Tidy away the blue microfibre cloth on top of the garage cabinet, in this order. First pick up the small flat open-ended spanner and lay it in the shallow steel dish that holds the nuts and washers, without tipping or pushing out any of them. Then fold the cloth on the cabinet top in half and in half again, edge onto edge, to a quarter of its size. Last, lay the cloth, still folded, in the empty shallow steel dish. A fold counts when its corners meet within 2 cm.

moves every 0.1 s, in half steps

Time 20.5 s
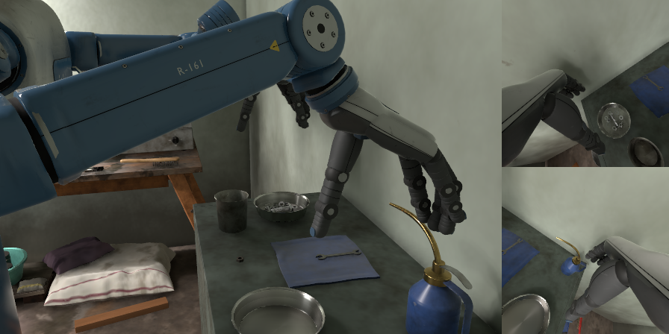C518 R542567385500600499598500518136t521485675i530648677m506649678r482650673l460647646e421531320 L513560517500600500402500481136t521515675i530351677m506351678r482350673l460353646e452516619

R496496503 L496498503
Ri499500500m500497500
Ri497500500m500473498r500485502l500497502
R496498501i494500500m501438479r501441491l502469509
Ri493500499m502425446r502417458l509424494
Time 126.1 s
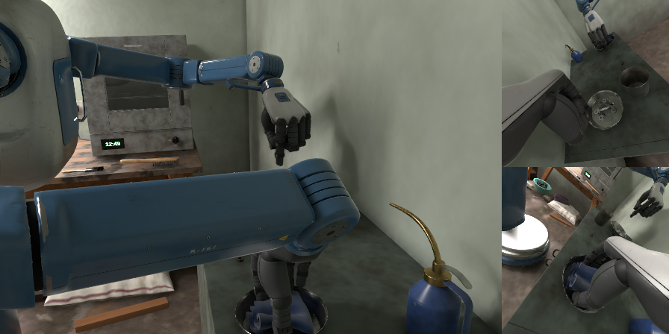C518 R506612394500600500482500598076t522519677i530617678m506615678r482618672l459624654e417540320 L518587526502600495462505592000t530438614i525433676m508438605r486443594l468445585e433536637

R496480499t502474498i500510500m500521499r500510500l501507499
R498474498t502476498m500517499l501504499
R498462498t502476497i500505500m500514499r500507500
R497448496t502478497i500504500r500504500
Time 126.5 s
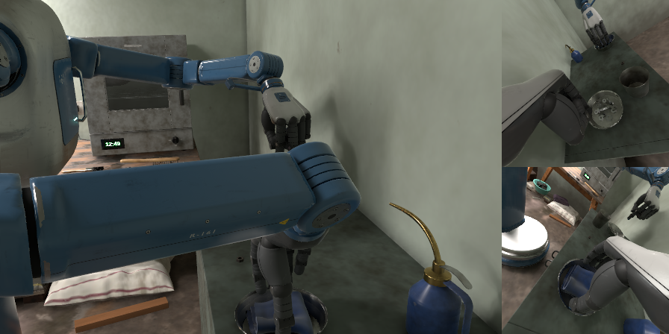C518 R506606394500600500482500598108t522501676i530626678m506634677r482628673l460630653e417537320 L518587526502600495462505592000t530438614i525433676m508438605r486443594l468445585e433536637

R497438496t500493499i500499500m500504500r500499500
R494432489t499521503i500493501m500492501r500499500 L496498503
R491432475t498508502i499500500m500498501
R487436456t499505501i500503500m500496501
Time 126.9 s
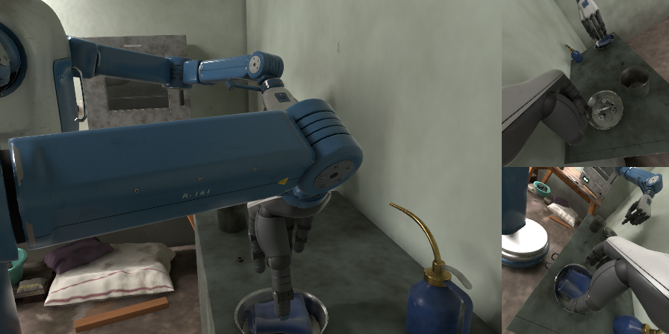C518 R506593391501600500482500598103t522504677i530624679m506633678r482628673l460630653e416530318 L518587526502600495462505592000t530438614i525433676m508438605r486443594l468445585e433536637

R481442434t499501499m500495500
R478448419t500504500m500495500
R477454415m500496500
R479462425t500512501i500494500m500497500
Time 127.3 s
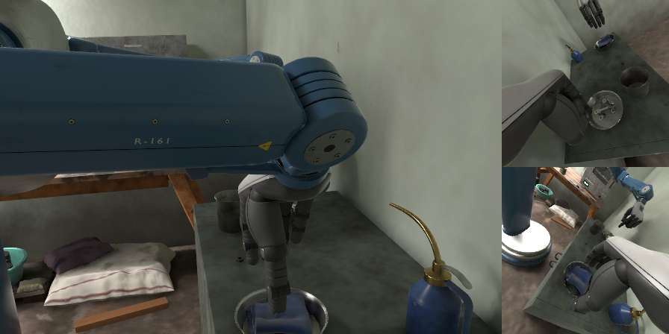C518 R503582376501600500482500598102t522505677i530628678m506629678r482628673l460630653e408509314 L518587526502600495462505592000t530438614i525433676m508438605r486443594l468445585e433536637

R483470444t499500500i500500499m500498500l501497501
R490480467t500498500i500501500
R493490487l501498501
hold
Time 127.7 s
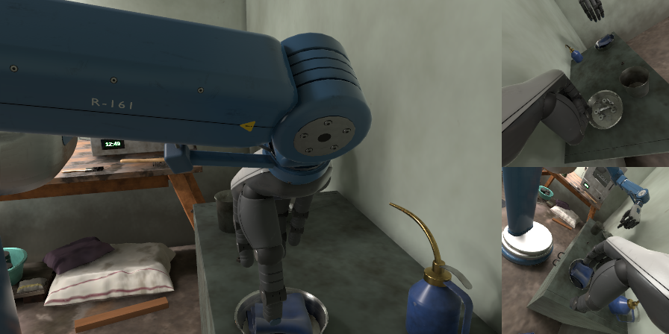C518 R501578367501600501482499598100t521506677i530627678m506627678r482628673l461628654e405499314 L518587526502600495461505592000t530438614i525433676m508438605r486443594l468445585e433536637

Rl500501500
Rl499503499
hold
hold
